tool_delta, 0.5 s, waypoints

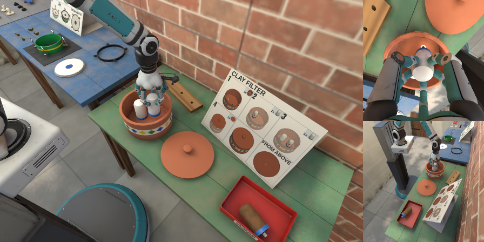R -119 610 605, -1 100 -1, -91 -1 -42, 45, tips 0 -28 146, 26 -8 146, 17 24 146, -20 27 146, -31 -10 146. Base. Camera 805, 0 78 62, 100 0 0

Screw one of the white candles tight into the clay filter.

R502502561500500500485t500526486i469509480m479472480r519466477l535514477 B500500500
